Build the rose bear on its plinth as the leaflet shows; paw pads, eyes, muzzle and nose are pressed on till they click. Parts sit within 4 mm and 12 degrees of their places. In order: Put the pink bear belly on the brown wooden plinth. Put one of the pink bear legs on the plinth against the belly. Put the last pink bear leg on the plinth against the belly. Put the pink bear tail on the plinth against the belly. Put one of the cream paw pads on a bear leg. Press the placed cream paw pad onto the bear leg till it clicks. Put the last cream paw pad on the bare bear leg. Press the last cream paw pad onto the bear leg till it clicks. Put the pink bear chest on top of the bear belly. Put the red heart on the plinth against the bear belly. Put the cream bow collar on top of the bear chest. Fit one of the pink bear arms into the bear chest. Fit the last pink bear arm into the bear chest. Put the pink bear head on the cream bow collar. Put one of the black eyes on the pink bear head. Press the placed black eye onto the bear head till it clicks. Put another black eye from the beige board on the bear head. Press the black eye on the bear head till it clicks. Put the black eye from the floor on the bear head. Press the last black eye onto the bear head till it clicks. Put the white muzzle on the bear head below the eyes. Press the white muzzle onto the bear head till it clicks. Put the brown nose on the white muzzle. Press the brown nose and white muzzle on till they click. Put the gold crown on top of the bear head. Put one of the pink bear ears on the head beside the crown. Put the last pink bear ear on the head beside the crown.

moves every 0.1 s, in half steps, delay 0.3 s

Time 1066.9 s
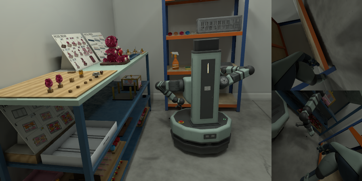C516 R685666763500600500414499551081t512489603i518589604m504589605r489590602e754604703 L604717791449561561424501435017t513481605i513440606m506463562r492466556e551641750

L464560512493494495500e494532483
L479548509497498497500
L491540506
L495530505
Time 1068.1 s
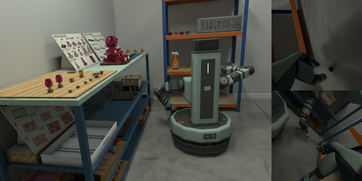C516 R685666763500600500414499551081t512489603i518589604m504589605r489590602e754604703 L588744795450570551429500430017t513481605i513440606m506463562r492466556e547654743

L498498502
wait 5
L502500500
hold
hold
hold
hold
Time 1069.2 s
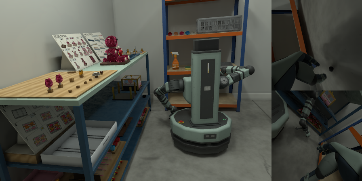C516 R685666763500600500414499551081t512489603i518589604m504589605r489590602e754604703 L587744796450570551429500430017t513481605i513440606m506463562r492466556e547654743

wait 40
L498500500
L497506503
L493514506500502500500
L492520508500504500500
L490522508500504500500
L489520506500504500500
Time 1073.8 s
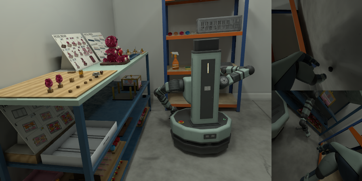C516 R685666763500600500414499551081t512489603i518589604m504589605r489590602e754604703 L587746796450570551429500430017t513481605i513440606m506463562r492466556e548655743

L491516506
L495512505500502500500
L497508503e499510494
hold
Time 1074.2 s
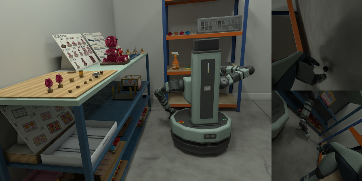C516 R685666763500600500414499551081t512489603i518589604m504589605r489590602e754604703 L585750798452570552427500432017t513481605i513440606m506463562r492466556e549657743

hold
hold
hold
hold
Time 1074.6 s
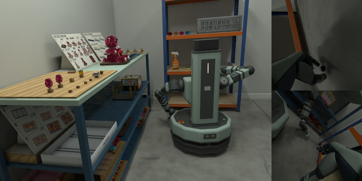C516 R685666763500600500414499551081t512489603i518589604m504589605r489590602e754604703 L584752798452570552426499433017t513481605i513440606m506463562r492466556e549658742

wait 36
L500504502i500502500
L501508504t500495499i500507499r500500499
L500508502t500498500i500503500r500499500
L498506500t500498500i500503499r500499500
L498504500i500499500r500500501
L498504500
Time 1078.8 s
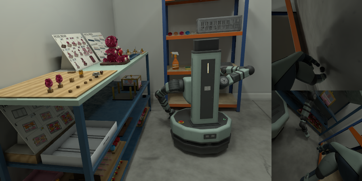C516 R685666763500600500414499551081t512489603i518589604m504589605r489590602e754604703 L584753799452570552426500433013t513479604i513444605m506463562r492466555e550659742

L500502500i499499500r500501500
hold
hold
hold
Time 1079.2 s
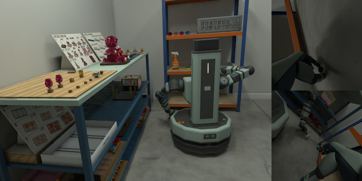C516 R685666763500600500414499551081t512489603i518589604m504589605r489590602e754604703 L584754799452570552426500433012t513478604i513444605m506463562r492466556e551660742

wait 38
Lt500497500i500502500
Lt500495500i501504500
L500498498t500495500
Lt500495500i501504500
Lt500496500i500504500
L500500500t500495500i500504500
Lt500497499i500503499
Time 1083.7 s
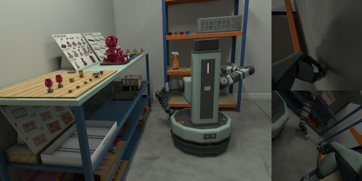C516 R685666763500600500414499551081t512489603i518589604m504589605r489590602e754604703 L584754799452570552426500433006t513474605i513447605m506463562r492467556e551660742

Lt500495498i500505498m500500498r500500498
Li501505498m500500497
Lt501492498i501507498r500500497
Lm500500497
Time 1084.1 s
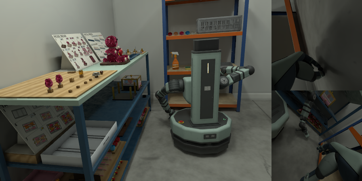C516 R685666763500600500414499551081t512489603i518589604m504589605r489590602e754604703 L584754799452570552426500433004t513473605i513448606m506463562r492467556e551660742

Lm500500497r500500498
hold
Lm500500498r500499498
hold
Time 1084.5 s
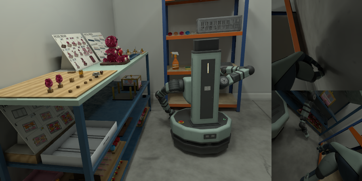C516 R685666763500600500414499551081t512489603i518589604m504589605r489590602e754604703 L584754799452570552426500433003t513472604i513449605m506463558r492467553e551660742

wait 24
L500494500
L500490500
L500486500
L498486500
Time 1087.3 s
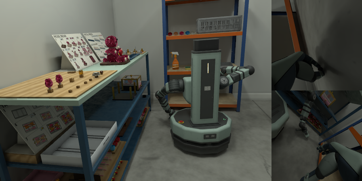C516 R685666763500600500414499551081t512489603i518589604m504589605r489590602e754604703 L584754799452570552426500433003t513472605i513449605m506463556r492466550e551660742

L498486500
L500488500
hold
L500496500
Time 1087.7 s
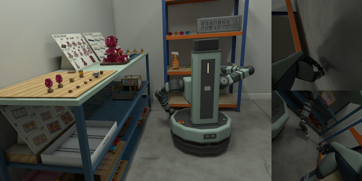C516 R685666763500600500414499551081t512489603i518589604m504589605r489590602e754604703 L584752799452570552426500433003t513472605i513449605m506463556r492466550e549658742

hold
hold
hold
hold
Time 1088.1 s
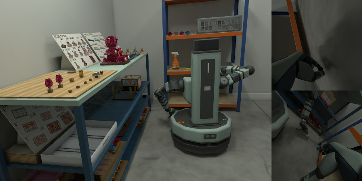C516 R685666763500600500414499551081t512489603i518589604m504589605r489590602e754604703 L584750799452570552426500433003t513472605i513449605m506463556r492466550e549657742

hold
Lt500493498r500499499
hold
hold
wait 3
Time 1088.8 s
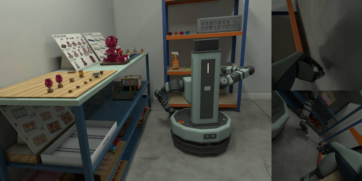C516 R685666763500600500414499551081t512489603i518589604m504589605r489590602e754604703 L584750799452570552426500433003t512472604i513449605m506463556r492465550e549657742

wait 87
L500496500
L500480500
L498462500t502493498
L498448500e472468502
L502438502e469464499
L505424503502500498500e467454501
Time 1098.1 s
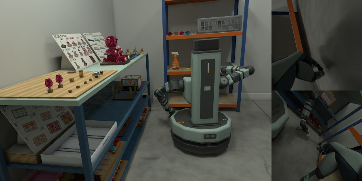C516 R685666763500600500414499551081t512489603i518589604m504589605r489590602e754604703 L584749799452570552426500433003t512472604i513449605m506463556r492465549e548656743

L510414500503502497500e467448499
L521412493505504495500e469452497
L530414489506506490500e475458497
L536420488508508488500e483464498
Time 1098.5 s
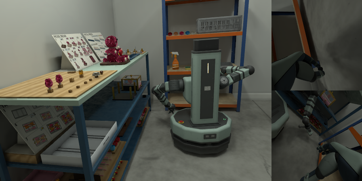C516 R685666763500600500414499551081t512489603i518589604m504589605r489590602e754604703 L585735799453570553426500433003t513472605i513449605m506463556r492465549e541647743

L543420489510510488500t500494498e489466498
L543422489510510488500e492470500
L545422488509508486500e491472498
L544420486509508486500e494474499
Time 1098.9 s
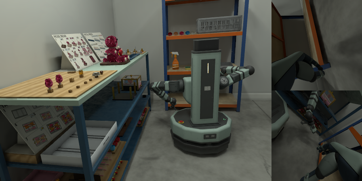C516 R685666763500600500414499551081t512489603i518589604m504589605r489590602e754604703 L591716797460571558423508437003t513472605i513449605m506463556r492465549e535637742

L544420486510510488500e496474501
L545420488510510488500e498474502
L545422488509508486500e500476502
L543422489509508486500e500476502
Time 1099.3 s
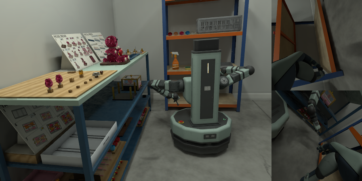C516 R685666763500600500414499551081t512489603i518589604m504589605r489590602e754604703 L601698795471570565420521443004t513472604i513449605m506463556r492465549e534631742

L540426487510510488500
L533436491508508490500
L527448492506506490500
L519460494505504493500
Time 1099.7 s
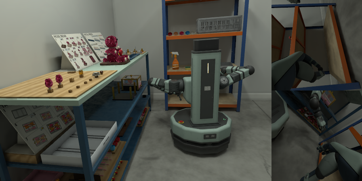C516 R685666763500600500414499551081t512489603i518589604m504589605r489590602e754604703 L612681793483567572419532450004t513472604i513449605m506463556r492465549e533625743

L513472495503504495500
L510480498
L505488497502502498500
L502492498
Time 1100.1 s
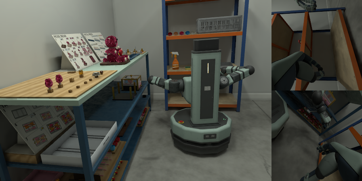C516 R685666763500600500414499551081t512489603i518589604m504589605r489590602e754604703 L618669791491565576420540456004t513472604i513449605m506463556r492465549e534620743

hold
hold
hold
hold
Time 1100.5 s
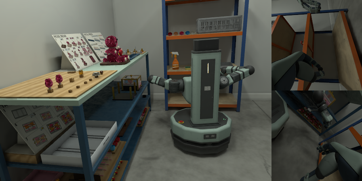C516 R685666763500600500414499551081t512489603i518589604m504589605r489590602e754604703 L620666791493564577420542458004t513472604i513449605m506463556r492465549e534618743

hold
hold
Lt499493498i501507498
hold
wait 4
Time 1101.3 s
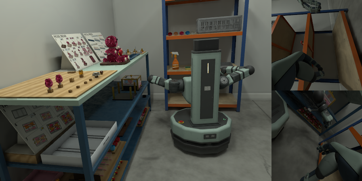C516 R685666763500600500414499551081t512489603i518589604m504589605r489590602e754604703 L620666791493564577420542458003t512472604i513449605m506463556r492465549e534618743

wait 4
Lt502494499
hold
hold
hold
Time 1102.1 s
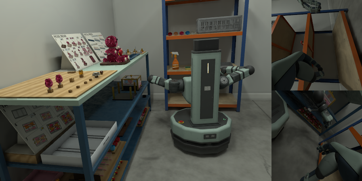C516 R685666763500600500414499551081t512489603i518589604m504589605r489590602e754604703 L620666791493564577420542458003t512472604i513449605m506463556r492465549e534618743

hold
hold
hold
hold
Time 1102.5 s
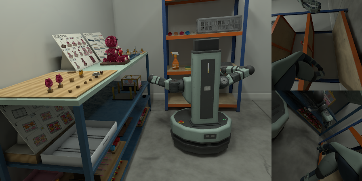C516 R685666763500600500414499551081t512489603i518589604m504589605r489590602e754604703 L620666791493564577420542458004t513472605i513449605m506463556r492465549e534618743

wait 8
R500492498 L500494498
R500486498e500488500 L500486498e500494500
R500478500e500478502 L500478500e500488500
R500474500e498472502 L500474500e500478502
R500470500e498468500 L500470500e502470502
R500462498e498462500 L500462498e500462500
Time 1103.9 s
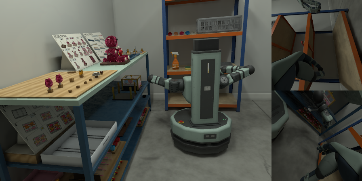C516 R685664763500600500414499551081t512489603i518589604m504589605r489590602e754603703 L620664791493564577420542458004t513472605i513449605m506463556r492465549e534617743

R500456498e500458500 L500456498e500458500
R500450498e498456500 L498450500e500454500
R500446500e498452500 L498446500e500448498
R500446500e498452500 L500448498e500448500
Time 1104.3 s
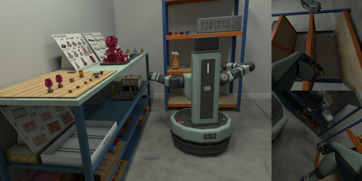C516 R686657763500600500414499551081t512489603i518589604m504589605r489590602e754595703 L620656791493564577420542458004t513472605i513449605m506463556r492465549e534611743

R500452498e498454500 L500452498e500454500
R498458498e498458502 L500458500e500460502
R498460500e498458502 L498460500e502460502
R500458500e498458502 L500458498e502460502
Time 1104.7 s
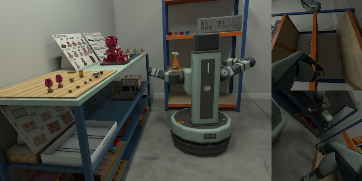C516 R686645763500600500414499551081t512489603i518589604m504589605r489590602e754585703 L620645791493564577420542458004t513472605i513449605m506463556r492465549e533599742

R500452500e500456500 L500454498e500456500
R500456498e500456500 L500456498t500493498e500458500
R500458498e498456500 L498456500e500460502
R500456498e498456502 L498456500e502458502
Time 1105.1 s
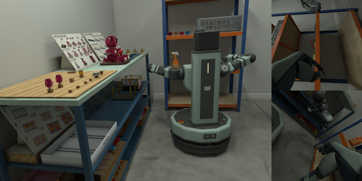C516 R686636763500600500414499551081t512489603i518589604m504589605r489590602e754576703 L620636791493564577420542458004t513472605i513449605m506463556r492465549e533590742

R500454498e498456502 L500454498e502456502
R500454498e498454502 L500454498e502456502
R500454500e498454502 L500454498e500456500
R498456500e498456502 L500456500e502458502
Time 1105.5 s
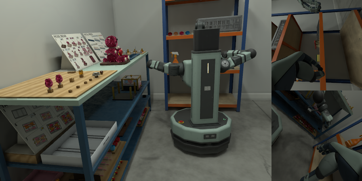C516 R686626763500600500414499551081t512489603i518589604m504589605r489590602e754566703 L620626791493564577420542458004t512472605i513449605m506463556r492465549e533580742

R498456498e498456502 L500456500e502458502
R500454498e500456500 L498454498e500456500
R500454498e500456500 L498456498e500458500
R500456498e498456502 L500456498e502458502
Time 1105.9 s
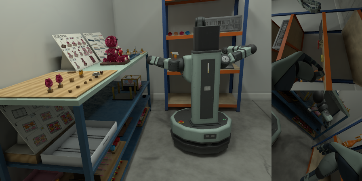C516 R685616763500600500414499551081t512489603i518589604m504589605r489590602e754556703 L620616791493564577420542458004t512472605i513449605m506463556r492465549e533570742

R500456498e498454502 L500456498e502456502
R500454500e498454500 L500454498e502456500
R500456498e498458502 L500458498e500460500
R500458498e498458502 L498458498e500460502
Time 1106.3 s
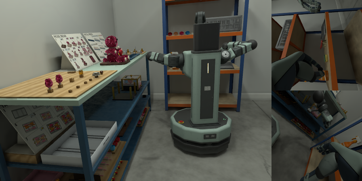C516 R686606763500600500414499551081t512489603i518589604m504589605r489590602e754546703 L620606791493564577420542458004t512472605i513449605m506463556r492465549e533560742

R498458498e498456502 L498458500e502458502
R498458498e498456502 L500458500e502460502
R500458498e498458502 L500458498e500460502
R500454498e498456502 L500456498e500458500
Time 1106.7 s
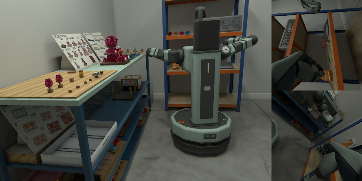C516 R686597763500600500414499551081t512489603i518589604m504589605r489590602e754537703 L620597791493564577420542458004t512472605i513449605m506463556r492465549e533551742

R500454498e498456502 L500454498e500458500
R500454500e498454502 L498454498e500456500
R500454500e498454502 L498454498e500454500
R500454498e498454502 L500454498e502456502
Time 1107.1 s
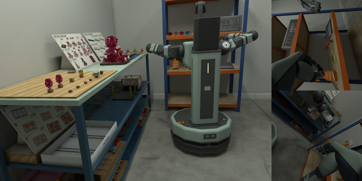C516 R686587763500600500414499551081t512489603i518589604m504589605r489590602e754527703 L620587791493564577420542458004t512472605i513449605m506463556r492465549e533541742

R500456498e498456502 L500456498e502458502
R498456498e498456502 L500458498e502458502
R498460498e498458502 L498460498e502462502
R500464498e498458502 L498464498e502466502
